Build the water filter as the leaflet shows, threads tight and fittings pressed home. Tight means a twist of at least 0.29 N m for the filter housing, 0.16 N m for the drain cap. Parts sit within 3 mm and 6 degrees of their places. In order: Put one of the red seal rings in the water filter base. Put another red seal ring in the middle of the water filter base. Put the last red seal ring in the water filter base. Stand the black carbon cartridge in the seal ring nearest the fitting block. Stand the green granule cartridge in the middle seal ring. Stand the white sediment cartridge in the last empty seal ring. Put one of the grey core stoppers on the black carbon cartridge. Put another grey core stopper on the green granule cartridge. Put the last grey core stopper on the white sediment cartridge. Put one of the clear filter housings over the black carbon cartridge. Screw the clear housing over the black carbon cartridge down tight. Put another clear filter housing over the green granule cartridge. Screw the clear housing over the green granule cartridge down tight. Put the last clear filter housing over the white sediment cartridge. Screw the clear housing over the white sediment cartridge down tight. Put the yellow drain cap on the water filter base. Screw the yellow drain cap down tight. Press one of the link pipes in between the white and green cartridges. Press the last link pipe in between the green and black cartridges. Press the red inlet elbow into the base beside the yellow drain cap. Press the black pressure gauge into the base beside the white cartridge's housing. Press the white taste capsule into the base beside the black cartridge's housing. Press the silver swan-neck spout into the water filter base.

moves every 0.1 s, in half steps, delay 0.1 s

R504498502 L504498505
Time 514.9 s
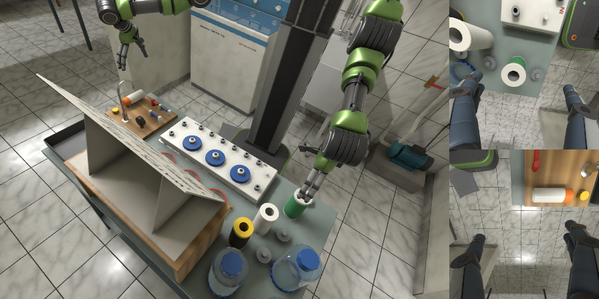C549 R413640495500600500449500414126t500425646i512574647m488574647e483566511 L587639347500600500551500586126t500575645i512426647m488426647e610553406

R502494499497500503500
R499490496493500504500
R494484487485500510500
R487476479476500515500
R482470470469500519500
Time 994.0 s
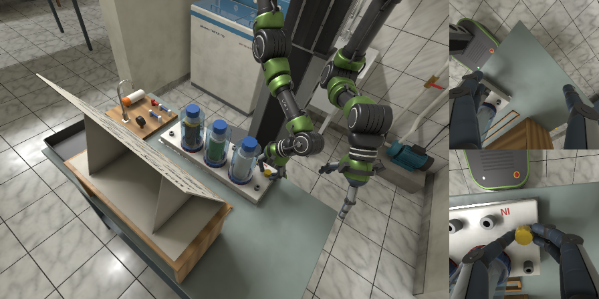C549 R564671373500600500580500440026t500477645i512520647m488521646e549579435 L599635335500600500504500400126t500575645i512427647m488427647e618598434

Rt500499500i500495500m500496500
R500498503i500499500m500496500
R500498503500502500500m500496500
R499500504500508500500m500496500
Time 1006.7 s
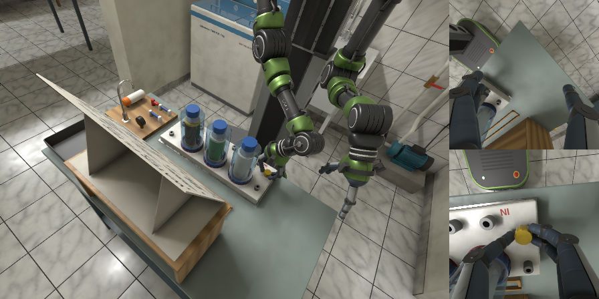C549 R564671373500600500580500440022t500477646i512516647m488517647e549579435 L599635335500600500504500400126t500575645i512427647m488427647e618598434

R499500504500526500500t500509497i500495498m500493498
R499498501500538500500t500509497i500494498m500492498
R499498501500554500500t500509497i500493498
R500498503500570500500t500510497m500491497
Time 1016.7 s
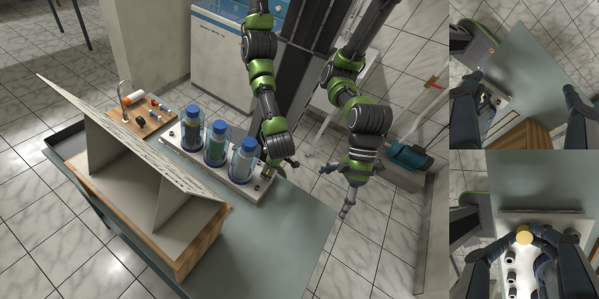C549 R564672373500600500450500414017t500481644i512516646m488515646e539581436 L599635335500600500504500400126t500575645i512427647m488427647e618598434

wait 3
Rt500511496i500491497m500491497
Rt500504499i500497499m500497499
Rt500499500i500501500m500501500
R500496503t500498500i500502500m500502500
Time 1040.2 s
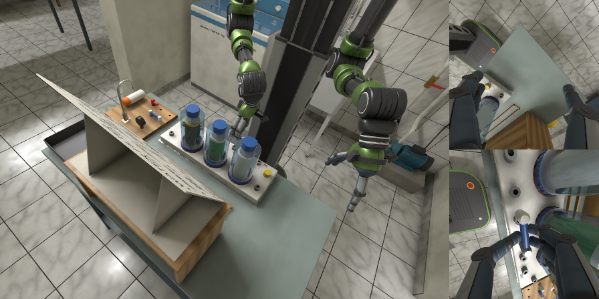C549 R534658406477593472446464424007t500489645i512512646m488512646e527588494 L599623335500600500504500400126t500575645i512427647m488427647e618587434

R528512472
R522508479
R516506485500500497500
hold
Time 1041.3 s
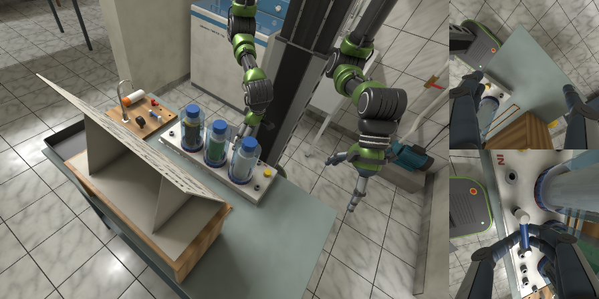C549 R539660401479594473446466423007t500489645i512512646m488512646e528588486 L599623335500600500504500400126t500575645i512427647m488427647e618587434

R500502500507500495500
R499504499508500494500
R499506499507498493500
R499508499505498494500
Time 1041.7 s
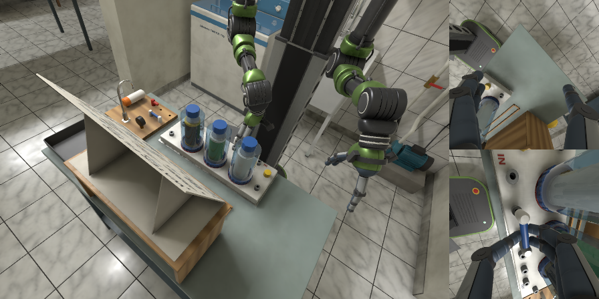C549 R539660401481595476445469422007t500489645i512512646m488512646e529588485 L599623335500600500504500400126t500575645i512427647m488427647e618587434

R499510501
R499512501
R499514501501500499500
R500512500
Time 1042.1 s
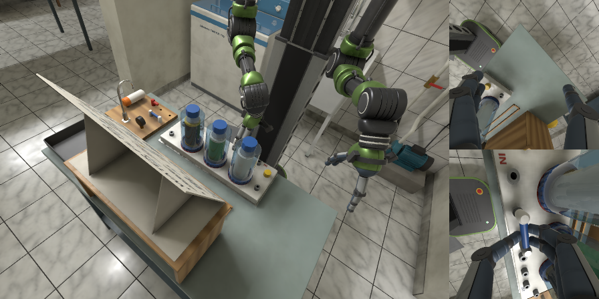C549 R539662400483596478445472421007t500489645i512512646m488512646e529588483 L599623335500600500504500400126t500575645i512427647m488427647e618587434

R501510501
hold
hold
hold
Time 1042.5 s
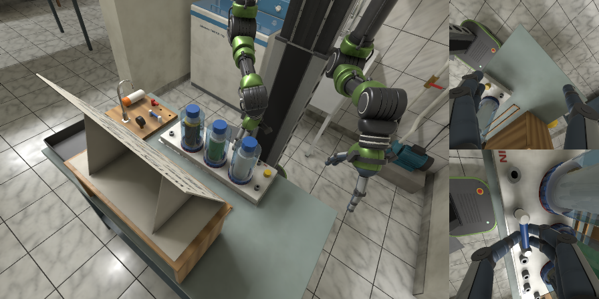C549 R539664400484596479445473421007t500489645i512512646m488512646e529587482 L599623335500600500504500400126t500575645i512427647m488427647e618587434

hold
R500500503
R500502503
R500506503
R501508501
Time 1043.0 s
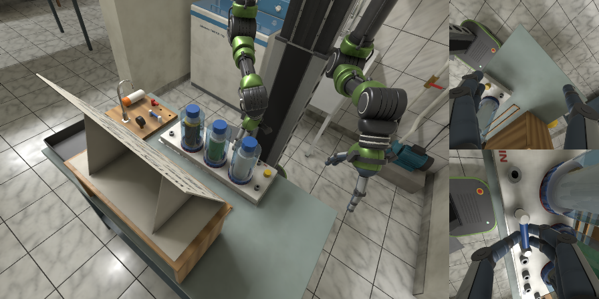C549 R539664400484596478445473421007t500489645i512512646m488512645e529587482 L599623335500600500504500400126t500575645i512427647m488427647e618587434

R501510501
R501512501
R500512503
R500512503
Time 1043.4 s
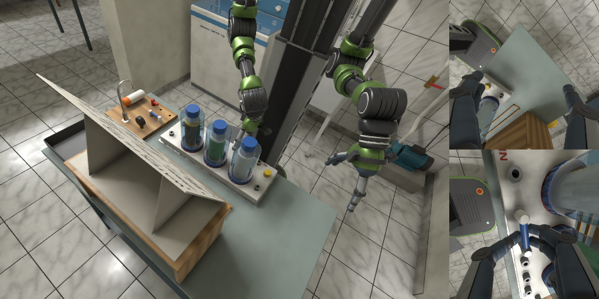C549 R539666400484596478445473421006t500489645i512512646m488512645e529587482 L599623335500600500504500400126t500575645i512427647m488427647e618587434

R500512503
R501512501
R501512501
hold
hold
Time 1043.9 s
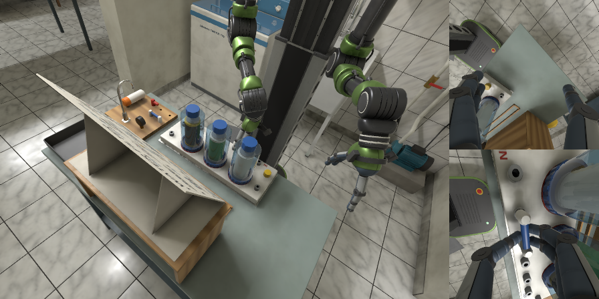C549 R539666400484596478445473421006t500490644i512513646m488513645e529587482 L599623335500600500504500400126t500575645i512427647m488427647e618587434

hold
R501508501
R501506501
R501502501
R501498501
R501496501
R501496501
R501494501
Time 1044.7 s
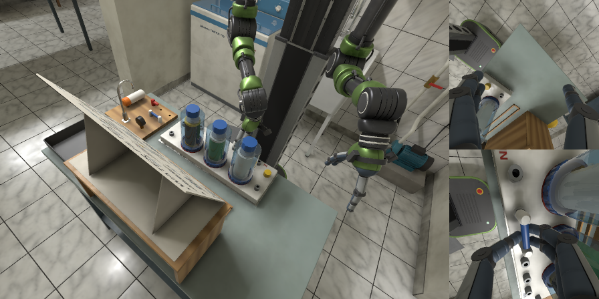C549 R539666400484596479445473421006t500490644i512513646m488513646e529588482 L599623335500600500504500400126t500575645i512427647m488427647e618587434

hold
hold
Rt500518492i500484493
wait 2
R501498501t500509496i500492497m500492497
R501500501t500500499i500499500m500499500
Rt500499500i500501500m500501500
Rt500498500i500503500m500503500
Rt500497500i500504500m500504500
Rt500490500i500508500m500508500
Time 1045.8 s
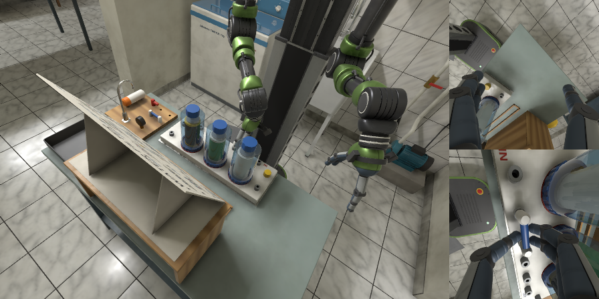C549 R539666400484596478445473421012t500486645i512515646m488515646e529587482 L599623335500600500504500400126t500575645i512427647m488427647e618587434

Rt500489500i500508500m500508500
hold
hold
hold
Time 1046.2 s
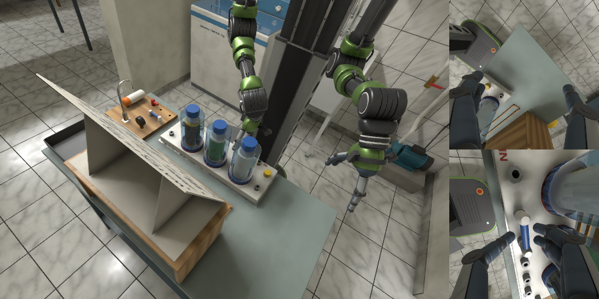C549 R539666400484596478445473421030t500476645i512523646m488523646e529587482 L599623335500600500504500400126t500575645i512427647m488427647e618587434

hold
R497500503
hold
hold
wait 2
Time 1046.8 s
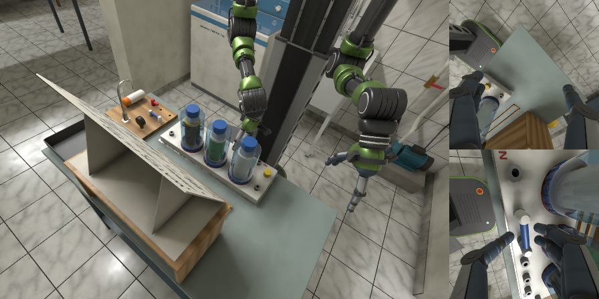C549 R539666400484596478445473421032t500475645i512524646m488524646e529587482 L599623335500600500504500400126t500575645i512427647m488427647e618587434

R502494504
R503486506
R506476508
R506470511
R502466515499500501500
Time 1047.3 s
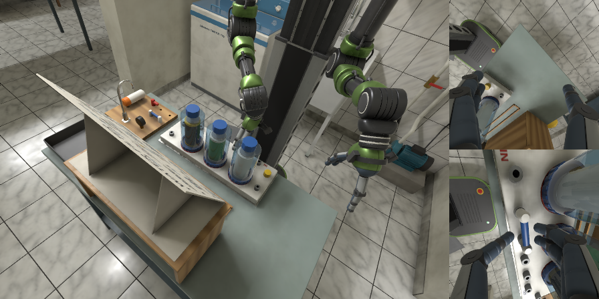C549 R539664401484596478445473421032t500475645i512524646m488524646e529588483 L599623335500600500504500400126t500575645i512427647m488427647e618587434

R496468523
R486470533494500503500
R474474541
R460478553493500505500
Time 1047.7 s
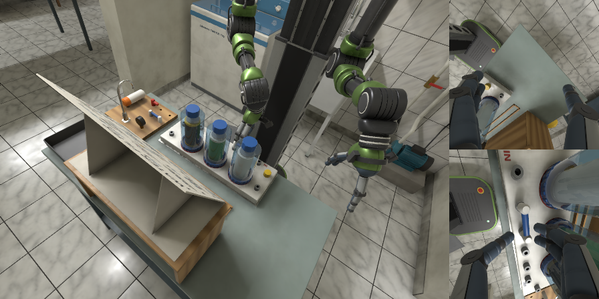C549 R538659404483596477445471422032t500475645i512524646m488524646e528588487 L599623335500600500504500400126t500575645i512427647m488427647e618587434

R446480559493500505500
R430486566493500505500
R417488571493502505500
R406494574
